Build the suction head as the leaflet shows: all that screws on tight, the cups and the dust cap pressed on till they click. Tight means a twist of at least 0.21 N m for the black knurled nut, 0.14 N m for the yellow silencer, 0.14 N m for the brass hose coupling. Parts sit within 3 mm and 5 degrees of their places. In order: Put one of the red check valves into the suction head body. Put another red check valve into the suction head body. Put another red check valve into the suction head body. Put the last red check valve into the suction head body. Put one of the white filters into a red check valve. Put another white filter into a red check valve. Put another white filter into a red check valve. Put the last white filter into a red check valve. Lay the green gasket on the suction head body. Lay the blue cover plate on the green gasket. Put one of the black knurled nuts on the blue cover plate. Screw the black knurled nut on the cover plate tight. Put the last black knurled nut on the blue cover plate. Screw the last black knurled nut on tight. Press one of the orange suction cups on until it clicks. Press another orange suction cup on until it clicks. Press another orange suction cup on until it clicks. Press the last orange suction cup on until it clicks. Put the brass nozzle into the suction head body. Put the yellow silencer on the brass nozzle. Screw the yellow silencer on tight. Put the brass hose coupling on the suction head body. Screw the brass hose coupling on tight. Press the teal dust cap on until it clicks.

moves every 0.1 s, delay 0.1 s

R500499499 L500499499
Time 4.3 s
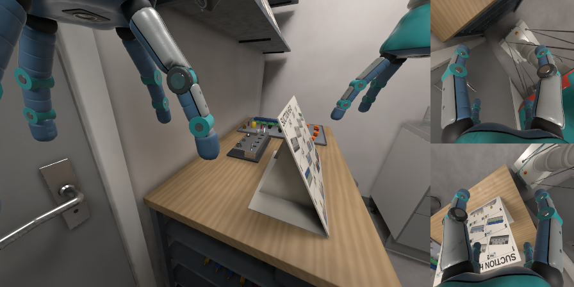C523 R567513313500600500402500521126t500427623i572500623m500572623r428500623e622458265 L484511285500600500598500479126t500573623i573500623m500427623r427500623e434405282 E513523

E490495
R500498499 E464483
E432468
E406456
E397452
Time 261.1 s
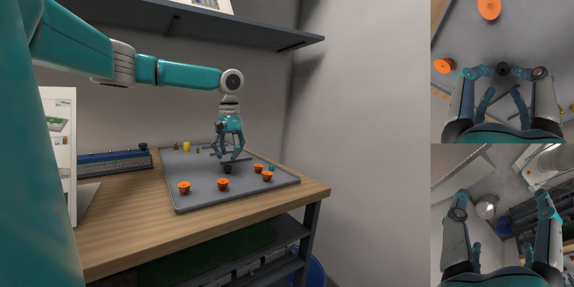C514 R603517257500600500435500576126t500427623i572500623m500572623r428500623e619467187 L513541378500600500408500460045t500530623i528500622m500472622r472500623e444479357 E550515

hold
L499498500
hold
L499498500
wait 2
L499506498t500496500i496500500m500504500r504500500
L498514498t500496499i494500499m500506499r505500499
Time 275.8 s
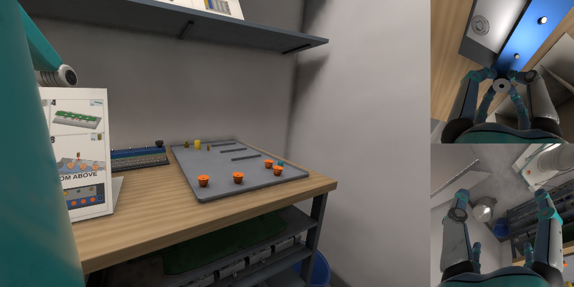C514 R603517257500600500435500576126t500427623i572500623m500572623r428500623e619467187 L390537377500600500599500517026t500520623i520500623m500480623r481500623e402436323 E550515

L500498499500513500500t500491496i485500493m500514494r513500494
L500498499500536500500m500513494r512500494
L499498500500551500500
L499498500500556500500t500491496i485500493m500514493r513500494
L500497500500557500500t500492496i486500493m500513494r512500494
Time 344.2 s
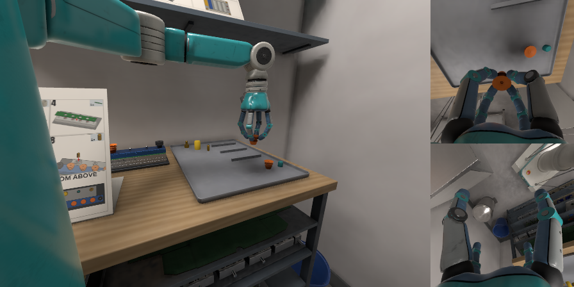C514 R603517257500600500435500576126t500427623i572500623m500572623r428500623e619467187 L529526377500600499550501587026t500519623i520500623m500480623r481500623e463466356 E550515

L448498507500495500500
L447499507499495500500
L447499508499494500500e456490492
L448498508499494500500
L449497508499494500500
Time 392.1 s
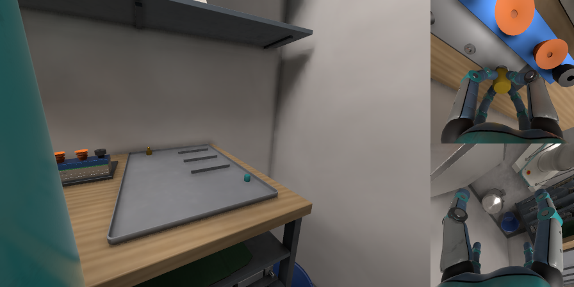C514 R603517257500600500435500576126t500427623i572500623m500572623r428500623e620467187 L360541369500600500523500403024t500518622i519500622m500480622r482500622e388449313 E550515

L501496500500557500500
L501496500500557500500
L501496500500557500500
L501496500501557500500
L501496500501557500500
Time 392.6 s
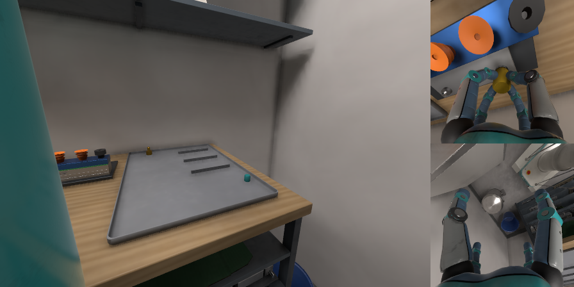C514 R603517257500600500435500576126t500427623i572500623m500572623r428500623e620467186 L360541369500600499425500434024t500518622i519500622m500480622r481500623e384453309 E550515

L501496499500557501500
L501496499500557501500
L501496499500557500500
L501496499500557500500
L501496498500557500500
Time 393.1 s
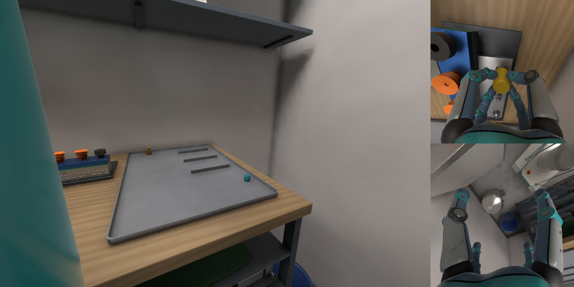C514 R603517257500600500435500576126t500427623i572500623m500572623r428500623e620467186 L360541369500600500406500535024t500518622i519500622m500480622r481500623e381458306 E550515

L500496498500553500500
L500496498500533500500
hold
hold
hold
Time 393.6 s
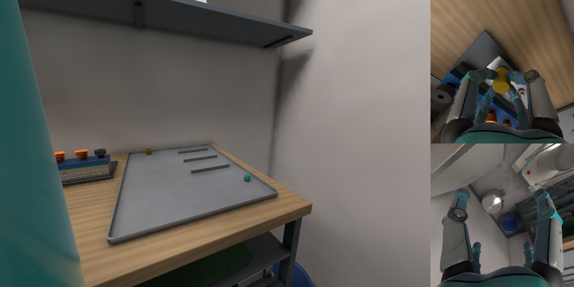C514 R603517257500600500435500576126t500427623i572500623m500572623r428500623e620467186 L360541369500600500453500588024t500518622i519500622m500481622r482500623e380461304 E550515

Lt500494497i490500496m500510496r511500495
Lt500500501i499500500m500501500r501500500
Lt500501500i501500500m500499500r499500500
Lt500502500i502500500m500497500r497500500
L500497499500500500500t500503499i503500499m500496499r497500499
L500498499t500506500i506500500m500494500r493500500
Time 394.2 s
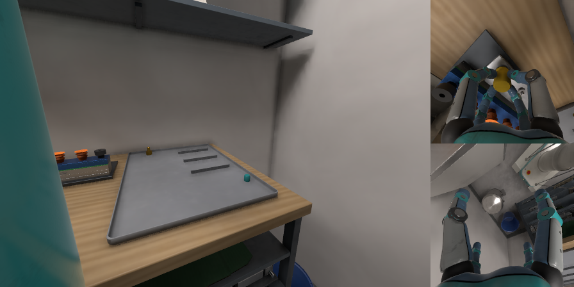C514 R603517257500600500435500576126t500427623i572500623m500572623r428500623e619467187 L360540369500600500453500588029t500521623i521500623m500478623r479500623e380461304 E550515

Lt500506500
Li505500501m500496501
hold
Lt500501500
L499498500500487500500
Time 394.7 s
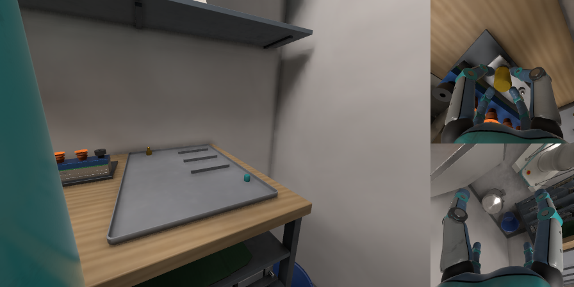C514 R603517257500600500435500576126t500427623i572500623m500572623r428500623e619467187 L360540369500600500453500588041t500527623i527500623m500473623r472500623e380461304 E550515

L499498500500465500500
L499499500500449500500
L500499500500445499500
L500498500500445499500
L500498500500444500500
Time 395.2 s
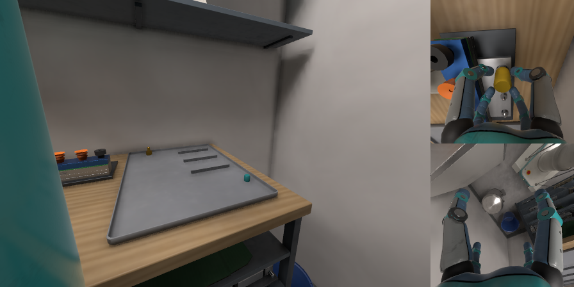C514 R603517257500600500435500576126t500427623i572500623m500572623r428500623e619467187 L360540369500600500405500531042t500528623i528500623m500472623r472500623e381459305 E550515

L500499500499444500500
L500499500500444499500e505491508
L500499500500444499500
L500498499500444500500
L500498500500444500500
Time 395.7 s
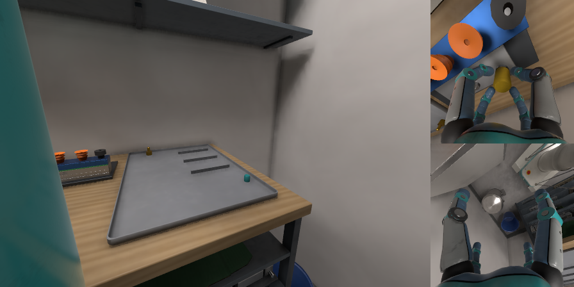C514 R603517257500600500435500576126t500427623i572500623m500572623r428500623e619467187 L360541369500600500427500432042t500528623i528500623m500472623r472500623e383454309 E550515

L500499500500444499500
L500499500500445499500
L500498500500444500500
L500498500500444499500
L500499499500444499500
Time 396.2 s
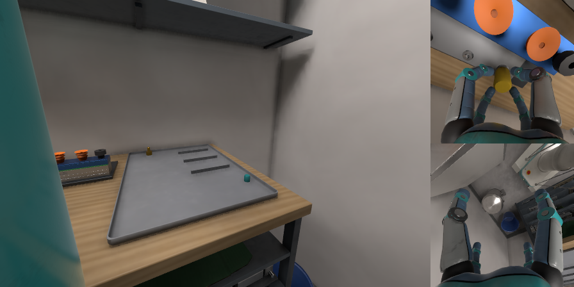C514 R603517257500600500435500576126t500427623i572500623m500572623r428500623e619467187 L360540369500600500524500403042t500528623i528500623m500472623r472500623e386450312 E550515

L500499499499444500500
L500499500499444500500
L500498500500444499500
L500498500500444500500
L500499499500457500500t500492500i491500500m500508500r509500500
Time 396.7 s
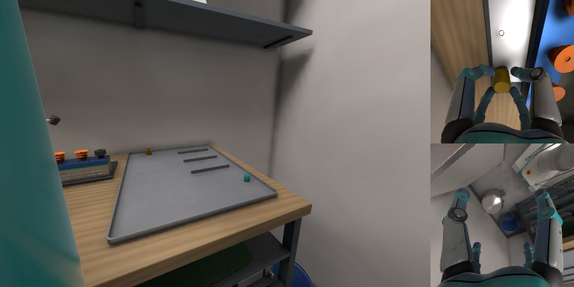C514 R603517257500600500435500576126t500427623i572500623m500572623r428500623e619467187 L360540369500600500597500474042t500528623i528500623m500472623r472500623e390447316 E550515

L499499499500480500500t500489500i488500500m500511500r511500500
L499498500500495500500t500495500i496500499m500504499r504500499
Lt500496499i492500497m500508497r508500497
Lt500493496i486500493m500515493r514500493
Lt500487493i479500489m500522489r521500489
L500498500500513500500m500520490
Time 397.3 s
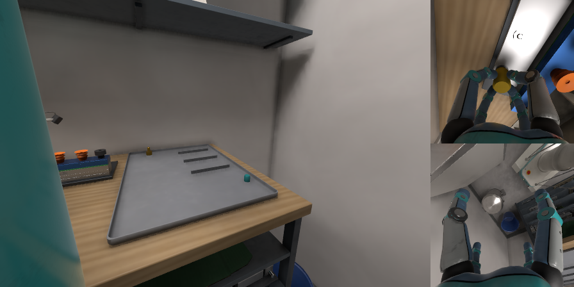C514 R603517257500600500435500576126t500427623i572500623m500572623r428500623e619467187 L360541369500600500600500503026t500519622i520500623m500480623r481500622e391446318 E550515

L500498500501536500500t500491496i484500492m500516492r516500492
L500497500501552500500t500494497i487500494m500513494r513500494
L500497500500556500500t500493497i486500494m500514494r514500494
L500497500500557500500m500514493
L500497500500557500500i486500493
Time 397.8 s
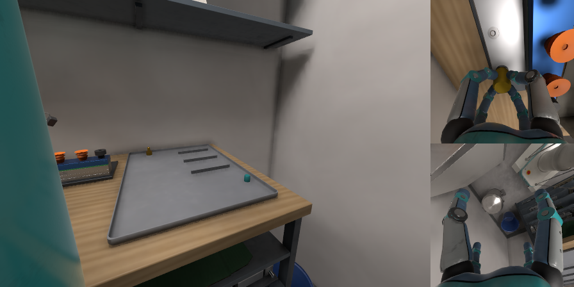C514 R603517257500600500435500576126t500427623i572500623m500572623r428500623e620467187 L360541369500600500580500439025t500519622i519500622m500481622r481500622e389448315 E550515

L500498500501557500500t500493497i487500494m500513494r513500494
L500497500501557500500t500492496i485500493m500515493r516500493
L500497500500557501500t500490495i483500491m500517491r517500491
L500497500500557501500t500492496i485500493m500515493r515500493
L500497500500557500500t500490495i483500491m500517491r517500491
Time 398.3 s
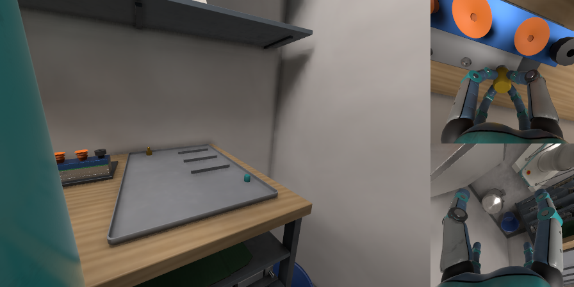C514 R603517257500600500435500576126t500427623i572500623m500572623r428500623e620467187 L360541369500600500484500401025t500519622i519500622m500481622r481500622e385452311 E550515

L500497500500556500500t500492496i485500493m500515493r515500493
L500497500501556500500i486500493m500514493r514500493
L500497500501557500500t500493497i487500494m500513494r513500494e496506494
L500497500500557501500i486500493m500514493r514500493
L500497499500557501500t500492496i485500492m500515492r515500492
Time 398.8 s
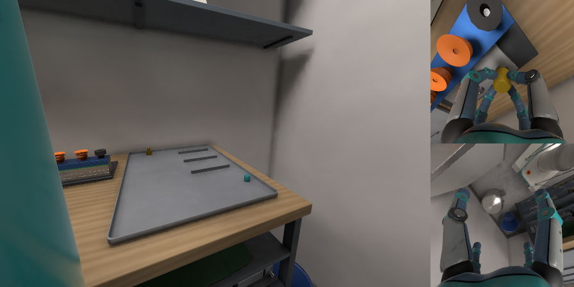C514 R603517257500600500435500576126t500427623i572500623m500572623r428500623e620467187 L360541369500600500406500467025t500519622i519500622m500481622r481500622e383456308 E550515

L500497499500557500500m500515493
L500497499500557500500t500493497i487501494m500513494r513501494
L500497499500557500500
L500497499501557500500
L499497499501544500500
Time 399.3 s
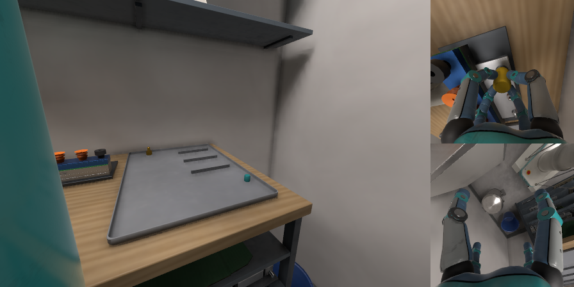C514 R603517257500600500435500576126t500427623i572500623m500572623r428500623e620467187 L360541369500600500427500568025t500519622i519500622m500481622r481500622e381460305 E550515

L499497499500522500500
hold
hold
Lt500495498i490501496m500510496r510501496
Lt500498500i497500499m500503499r504500499
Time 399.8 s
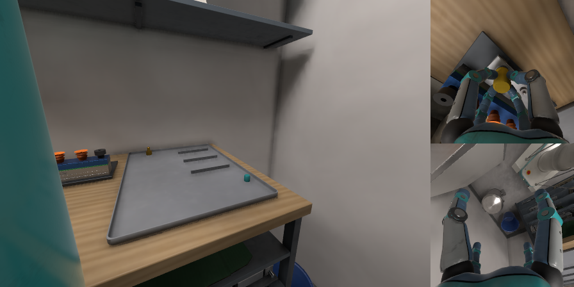C514 R603517257500600500435500576126t500427623i572500623m500572623r428500623e619467187 L360541369500600500459500591025t500519622i519500622m500481622r481500623e380462304 E550515

Lt500501500i501500500m500499500r499500500
L500497499t500502500i502500500m500498500r498500500
Lt500503500i503500500m500497500r497500500
Lt500504500i504500500m500496500r496500500
Lt500505500i506500500m500494500r494500500
Lt500505500i505500500
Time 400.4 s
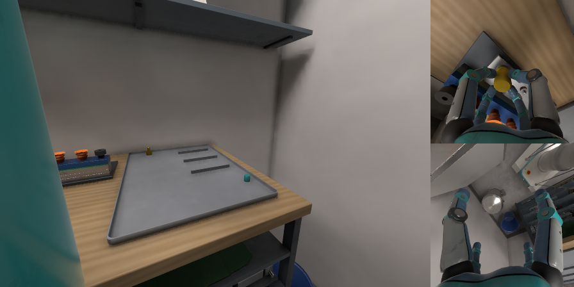C514 R603517257500600500435500576126t500427623i572500623m500572623r428500623e619467187 L360541369500600500459500591032t500523623i522500623m500477623r477500623e380462304 E550515

Li504500500
hold
L500499500500496500500r499500500
L499499500500476500500m500499500
L499498500500455500500
